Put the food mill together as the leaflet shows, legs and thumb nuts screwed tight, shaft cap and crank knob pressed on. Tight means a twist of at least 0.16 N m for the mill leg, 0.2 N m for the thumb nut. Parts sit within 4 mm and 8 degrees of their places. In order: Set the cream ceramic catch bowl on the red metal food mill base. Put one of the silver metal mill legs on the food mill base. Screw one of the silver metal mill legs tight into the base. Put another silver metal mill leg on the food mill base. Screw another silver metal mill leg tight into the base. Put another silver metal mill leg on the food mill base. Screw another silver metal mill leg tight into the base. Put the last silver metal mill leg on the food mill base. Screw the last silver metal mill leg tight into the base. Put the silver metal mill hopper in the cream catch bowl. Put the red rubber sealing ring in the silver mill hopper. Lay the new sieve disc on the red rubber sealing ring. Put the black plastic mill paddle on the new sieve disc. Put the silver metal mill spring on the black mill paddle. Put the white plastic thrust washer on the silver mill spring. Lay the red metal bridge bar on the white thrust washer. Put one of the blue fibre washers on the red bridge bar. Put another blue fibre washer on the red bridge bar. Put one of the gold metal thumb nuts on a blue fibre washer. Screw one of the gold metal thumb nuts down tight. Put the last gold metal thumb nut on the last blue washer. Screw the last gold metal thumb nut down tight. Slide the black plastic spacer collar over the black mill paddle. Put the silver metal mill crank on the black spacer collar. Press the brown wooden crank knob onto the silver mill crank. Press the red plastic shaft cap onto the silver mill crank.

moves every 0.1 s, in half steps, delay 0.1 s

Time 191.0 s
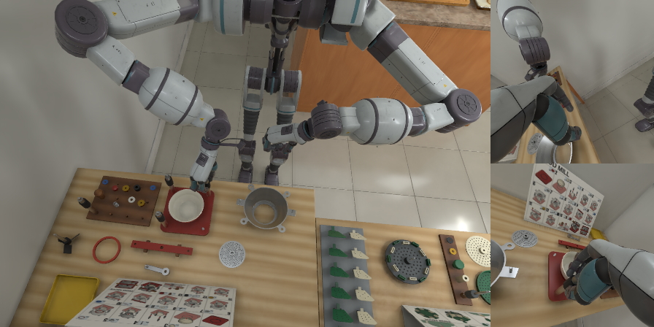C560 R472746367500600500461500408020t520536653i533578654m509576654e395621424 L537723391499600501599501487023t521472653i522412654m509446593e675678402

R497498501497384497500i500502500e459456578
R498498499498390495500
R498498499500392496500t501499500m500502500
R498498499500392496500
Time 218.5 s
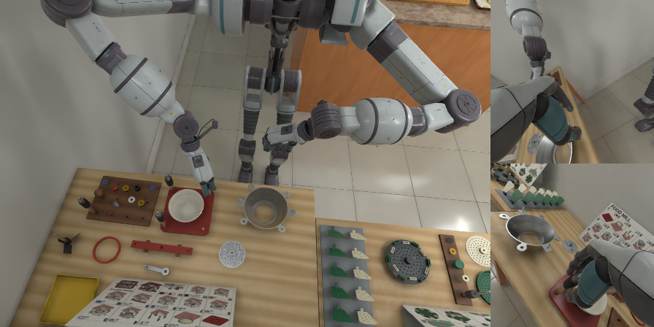C560 R472747368500600501530500405032t519532652i534584654m509585654e390614434 L537723391499600501599501487023t521472653i522412654m509446593e675679402

R500452500t502499500m500499500
R491426495500504500500t501498500i500502500m500502500
R476416489499510502500
R447436477500520504500e514428531
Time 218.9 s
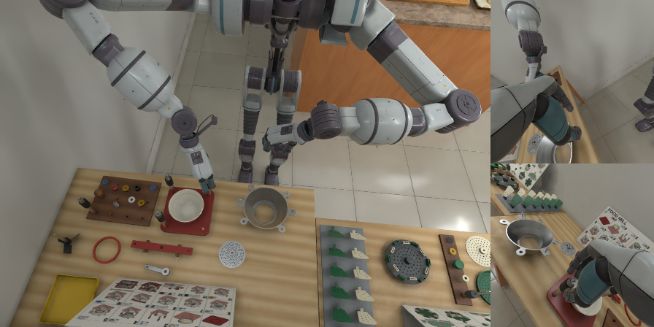C560 R471736367500600500528500404033t521531653i533585654m509585654e391604439 L537723390499600501599501487023t521472653i522412654m509446593e675679402

R416466463500530504500t501499500
R393492454500538506500
R383500453500542506500
R383498459501542509500e496490516
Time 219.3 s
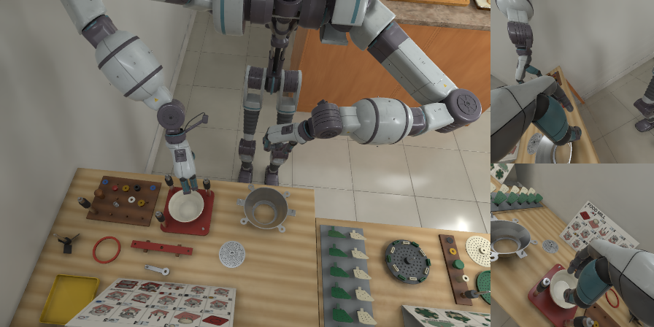C560 R454730360498600500508500400036t521530653i533586654m509586654e390599445 L538723391499600501599502487023t521472653i522412654m509446593e675679402

R383496463501542509500e501490509
R386496468501542509500e502488507
R383496470502542507500e500494506
R382500473502542507500e502496501
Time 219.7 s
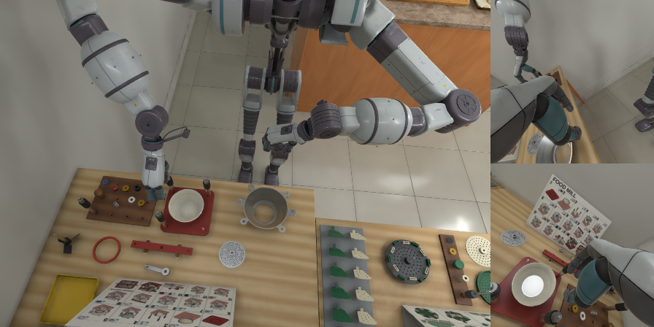C560 R430729353494600502479501402036t522530653i533586654m509586654e390597447 L537723391499600501599501487023t521472653i522412654m509446593e675679402

R380498473501542509500
R378500476503542510500
R379496479503540508500
R380496483502540507500e507498488
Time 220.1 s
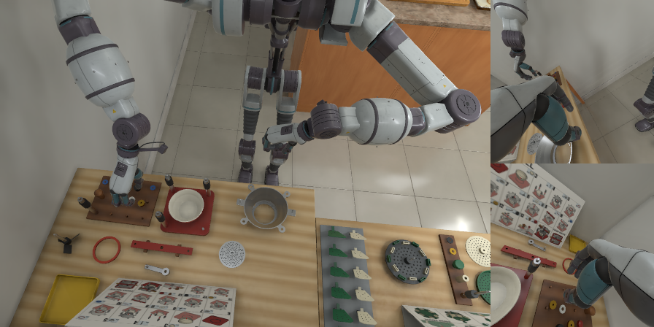C560 R406729349492599506452501412036t522530653i533586654m509586654e390597447 L537723391499600501599501487023t521472653i522412654m509446593e675679402

R378498487503542508500
R380498488503542508500
R381500490504540506500
R391500494504536506500
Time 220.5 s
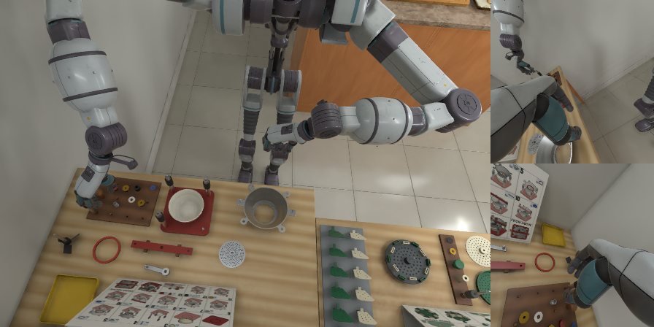C560 R382728347491599511429501429036t522530653i533586654m509586654e391598444 L537723391499600501599501487023t521472653i522412654m509446593e675679402

R405498497504532506500
R430498498502524505500e508506479
R455498500500516504500
R477498499501508503500
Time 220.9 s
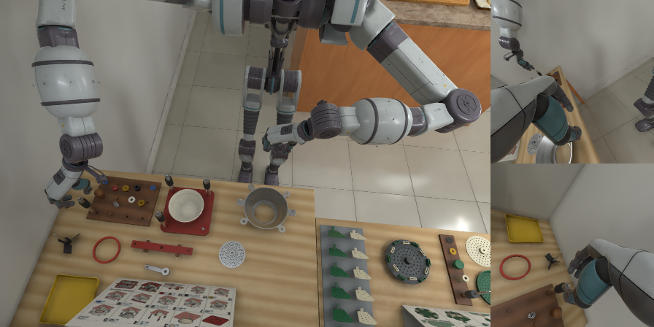C560 R365728347492599514416501445036t522530653i533586654m509586654e391600441 L537723391499600501599501487023t521472653i522412654m509446593e675679402

hold
hold
R500502500499500502500
hold
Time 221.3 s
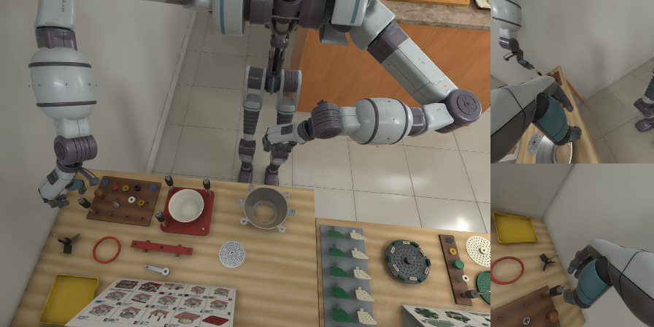C560 R363728347491598515415500447036t522530653i533586654m509586654e392600441 L537723391499600501599501487023t521472653i522412654m509446593e675679402

hold
R499524508
R499548514500502500500
R499566514
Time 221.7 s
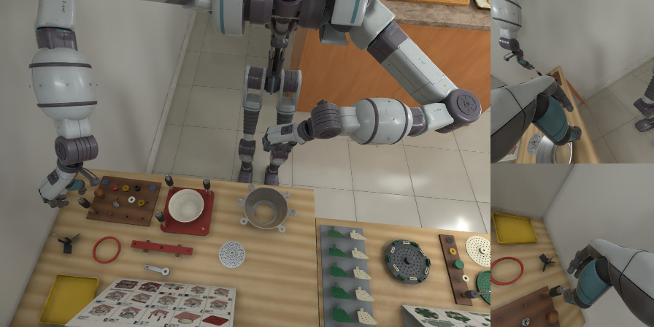C560 R363730347490598515415500447036t522530653i533586654m509586654e391602440 L537723391499600501599501487023t521472653i522412654m509446593e675679402

R500562506
R501560503
R501558503
R500544500
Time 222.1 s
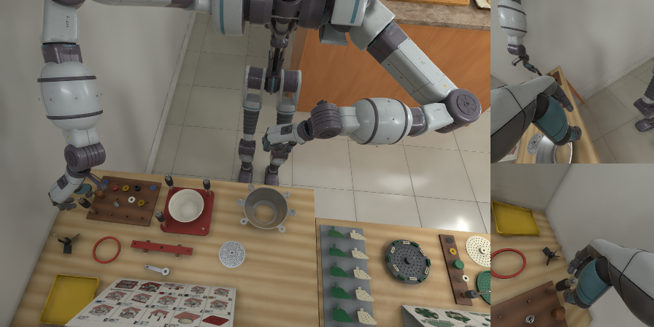C560 R363743349491598515415500448036t522530653i533586654m509586654e391609436 L537723391499600501599501487023t521472653i522412654m509446593e675679402

R500530500
hold
R499506502
hold
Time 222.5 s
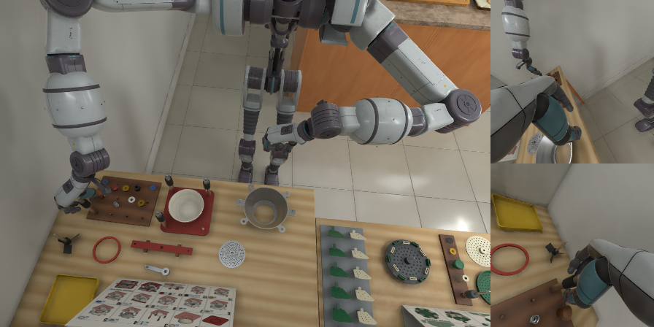C560 R362748349491598515415500448036t522530653i533586654m509586654e391611434 L537723391499600501599501487023t521472653i522412654m509446593e675679402

hold
hold
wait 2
R500498500
hold
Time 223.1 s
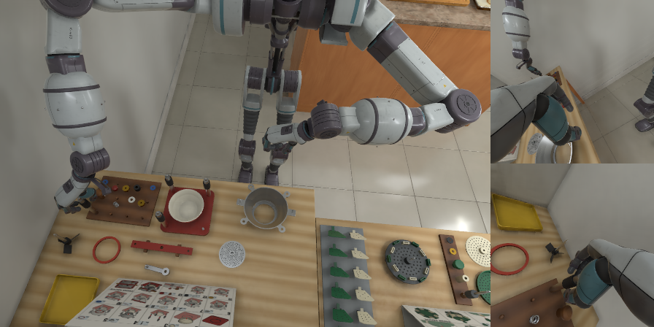C560 R362748349491598515415500448036t522530653i533586654m509586654e391611434 L537723391499600501599501487023t521472653i522412654m509446593e675679402

hold
hold
R498502499t500501500m500499500
R498502499501500498500t500504500i500496500m500495500
hold
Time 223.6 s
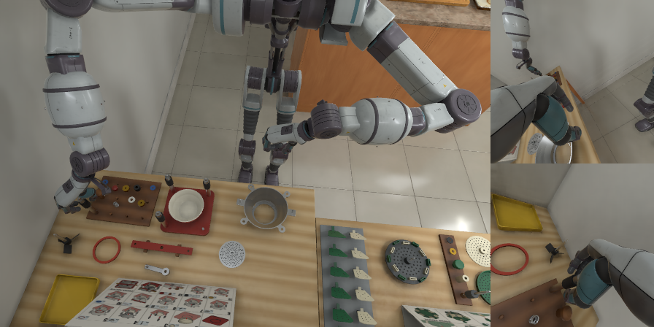C560 R362748349491598515415500448034t522531653i533586654m509585654e391612434 L537723391499600501599501487023t521472653i522412654m509446593e675679402

Rt500504500m500495500
Rt500503500i500496500m500495500
Rt500503500m500495500
Rt500503500i500496500m500495500
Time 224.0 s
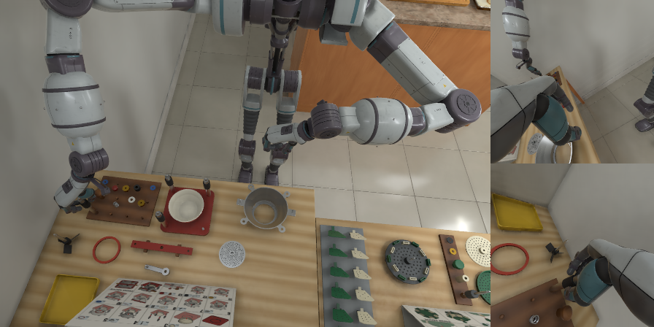C560 R362748349491598515415501448023t522535653i533581654m509578654e391612434 L537723391499600501599501487023t521472653i522412654m509446593e675679402

Rt500503500i500496500m500495500
Rt499500500i500496500m500498500
Rt499498500i500496500m500501500
Ri500496500
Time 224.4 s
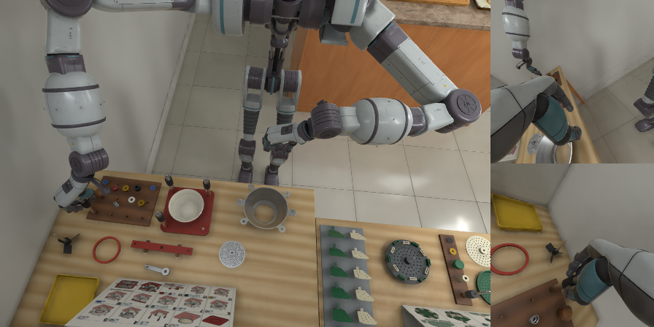C560 R362748349491598515415501448020t521535653i534576654m509576655e391612434 L537723391499600501599501487023t521472653i522412654m509446593e675679402

Rt500501500i500501500m500499500
Rt501507499i500500499m500496499
Rt501510498i500499499m499495498
Rt500507498i499497499
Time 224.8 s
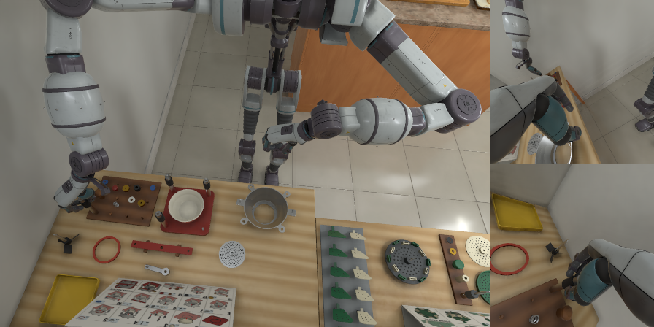C560 R362748349491598515415501448018t522537653i534576654m509575655e391612434 L537723391499600501599501487023t521472653i522412654m509446593e675679402

R500494500t500508498i499496499m499495498e503494499
R500482500t500508498i499495499m500495498e503486503
R501468498e501482509
R501460498e500474517
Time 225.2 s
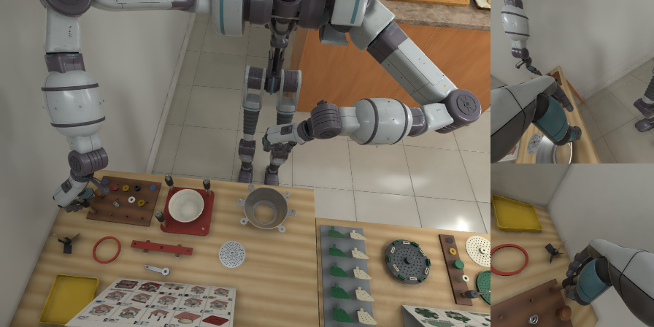C560 R362745349491598515415500448017t522537653i533575654m509575654e391609435 L537723390499600501599501487023t521472653i522412654m509446593e675679402

R500462500
R499466502t500510498m500495498
R500474500t500512497i499495498m500494498
hold
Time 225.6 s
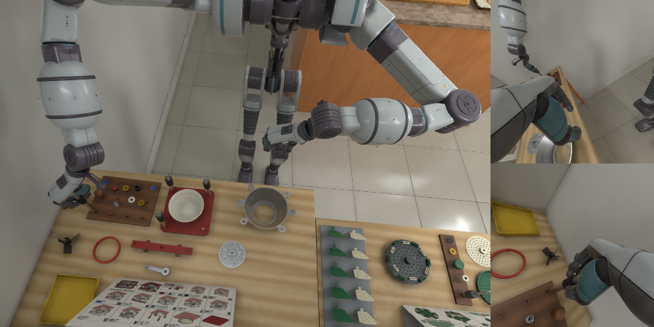C560 R362738349491599515415500448017t522538653i533575654m509575654e391605438 L537723391499600501599501487023t521472653i522412654m509446593e675679402

R500498500i499494498m499493497
hold
Rt500512497
B500500501
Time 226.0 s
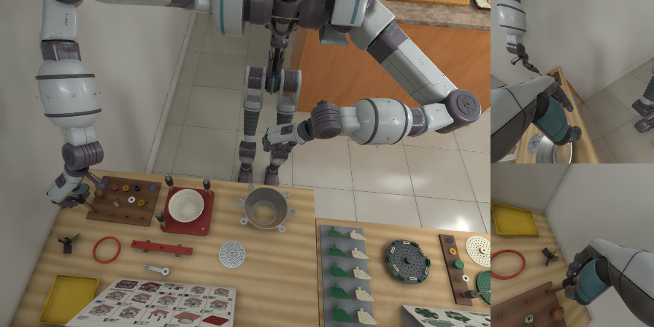C560 R362738349491598515415501448016t521538653i533575654m508574654e391605438 L537723390499600501599501487023t521472653i522412654m509446593e675679402

B500500510
B501500527
B502499546
B503499560
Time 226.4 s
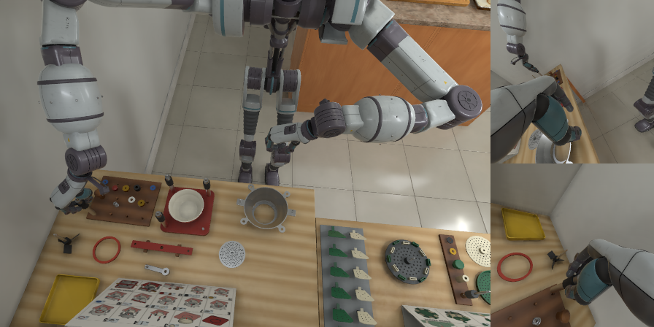C560 R371738338491599514418501443016t521538653i533575654m508574654e394605429 L544723391499600501600501494023t521472653i522412654m509446593e680679410

B503498565
B503499563
B502499554
B502499539
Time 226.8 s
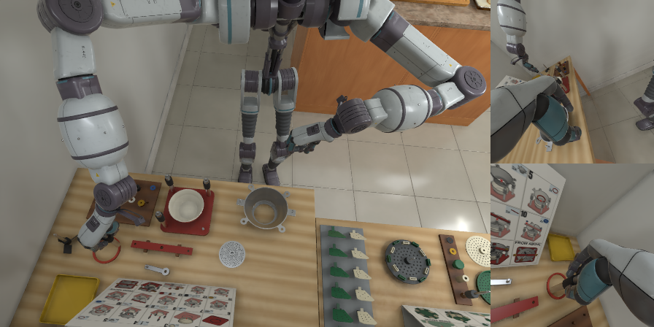C560 R401738309488598513429501429016t521538653i533575654m508574654e408605403 L562723391498600501599501511023t521472653i522412654m509446593e693679434

B501499519
hold
hold
hold
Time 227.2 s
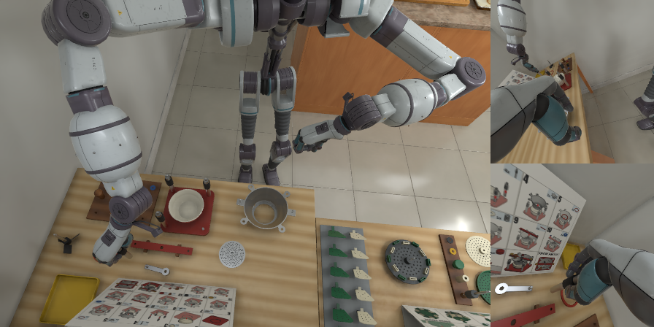C560 R407738304488598513431501427016t521538653i533575654m508574654e411605398 L565723391498600501599501514023t521472653i522412654m509446593e694679439

hold
hold
hold
Rt499512497m500494498
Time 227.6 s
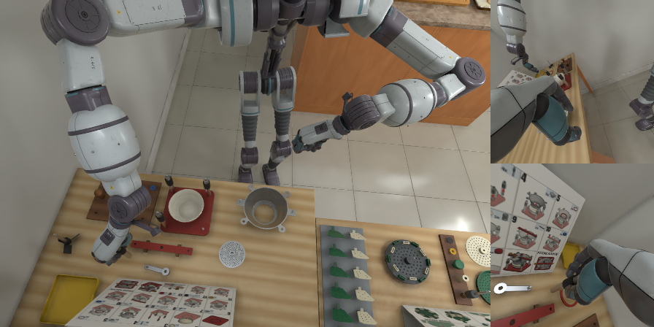C560 R407738304488598512432501427016t521538653i533575654m508574654e411605398 L565723391498600501599501514023t521472653i522412654m509446593e694679439

hold
hold
R522496509500490500500
R547494516500478500500
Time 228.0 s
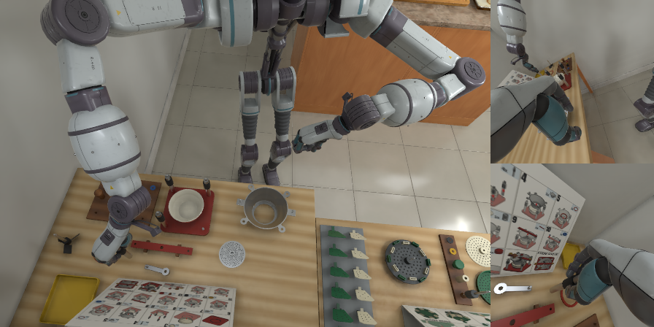C560 R408738305487598512433501426016t521538653i533575654m508575655e410605399 L565723391499600501599501514023t521472653i522412654m509446593e694679439

R576494525500468500500
R589494530500464500500
R598496534500460500500e500480511
R598494534501460498500e501482509
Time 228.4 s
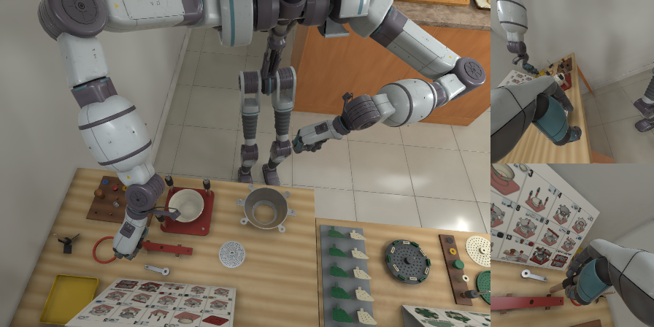C560 R425737310484598508453500412016t521538653i533575654m509575655e410602401 L565723391499600501599501514023t521472653i522412654m509446593e694679439

R600496535501460498500e499486508
R599498538501460498500e497492507
R598496540499458497500e497492507
R597496544501458498500
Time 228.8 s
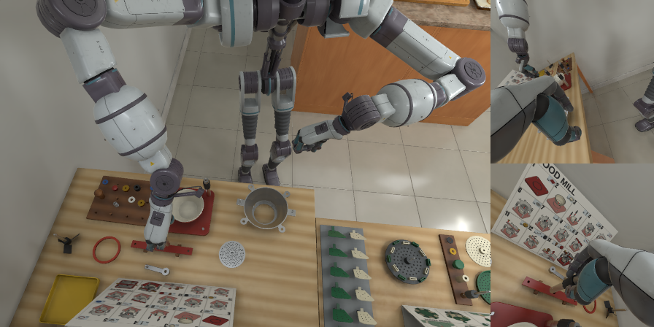C560 R445736317482598503480500402016t521538653i533575654m509575655e410599403 L565723391499600501599501514023t521472653i522412654m509446593e694679439

R593500549501460498500
R586500550501462498500
R573500550501466498500
R558498544501472498500e498498506
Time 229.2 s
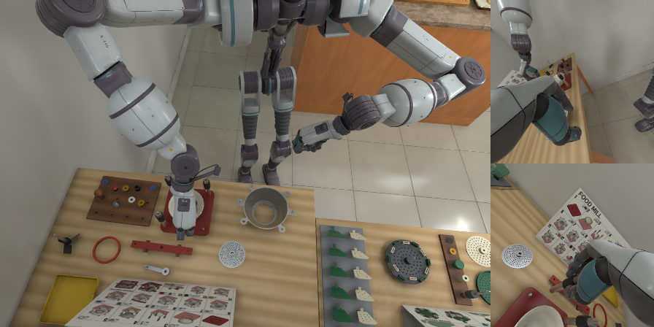C560 R462736326482598499506500400016t521538653i533575654m509575655e409599404 L565723391498600501599501514023t521472653i522412654m509446593e694679439

R538500534501480498500
R522500521501488498500
R511500511501494498500
hold
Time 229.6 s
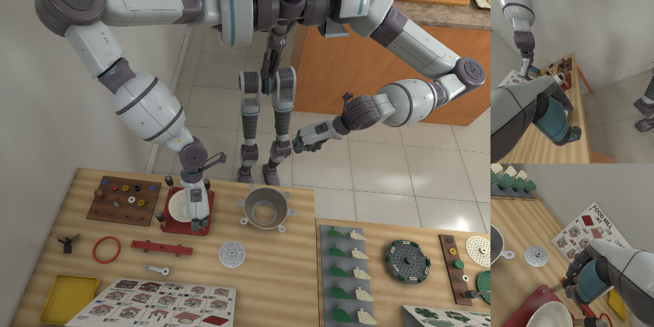C560 R468736331482598497516500401016t521538653i533575654m509575655e408599404 L565723391498600501599501514023t521472653i522412654m509446593e694679439

hold
hold
hold
R506514502
R509528504
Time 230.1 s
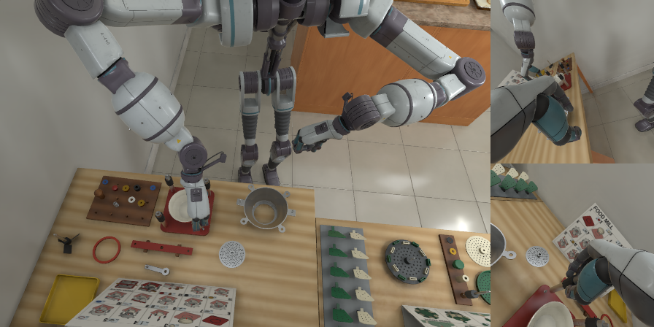C560 R468736331483598497516500401016t520538653i533575654m509575655e408600404 L565723391499600501599501514023t521472653i522412654m509446593e694679439

R507534503
R504524501
hold
R501502503
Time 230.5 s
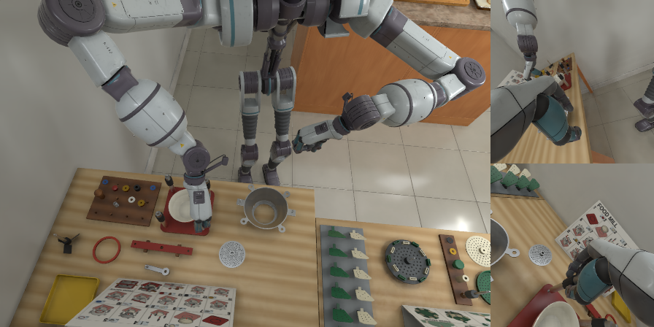C560 R469742332483598497516500401016t520538653i533575654m509575655e408604401 L565723391499600501599501514023t521472653i522412654m509446593e694679439

hold
Ri499495499m500493497
hold
R501502498
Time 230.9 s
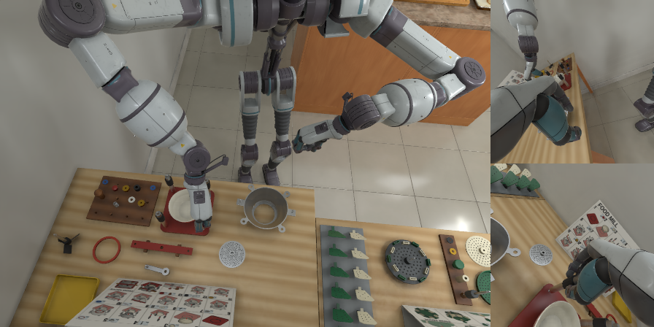C560 R469742332483598497516500401016t520538653i533575654m509575655e408604402 L565723391499600501599501514023t521472653i522412654m509446593e694679439

R501506498
R501510498
R500512500
R500512500
